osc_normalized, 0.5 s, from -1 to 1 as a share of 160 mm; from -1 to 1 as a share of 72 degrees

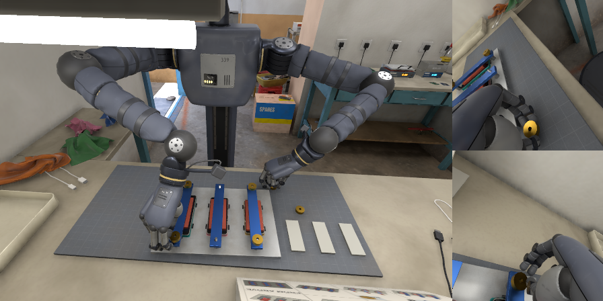R 622 -76 63, 1 -1 -100, 95 -32 1, 5, tips 5 46 118, 23 65 125, 6 66 125, -10 42 59, -22 40 54. L 394 203 24, 0 0 -100, 0 100 0, 18, tips 14 -29 124, 24 -60 126, 6 -62 126, -11 -43 56, -22 -42 51. Base. Camera 899 58 533, -80 -2 -60, -4 100 2

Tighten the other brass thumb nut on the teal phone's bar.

[-0.003, -0.003, 0.000, -0.002, 0.007, 0.598, 0.11, 0.022, -0.022, 0.002, 0.004, 0.007, -0.002, 0.000, 0.000, 0.000, 0.000, -0.002, 0.008, -0.003, -0.002, 0.015, 0.002, -0.003, 0.001, 0.000, 0.000, 0.000, 0.94, 0.006, -0.002, 0.004, -0.006, 0.007, -0.004, -0.002, 0.010, 0.001, 0.000, 0.000, 0.000, 0.000, 0.000, 0.000, 0.000, 0.000, 0.002]
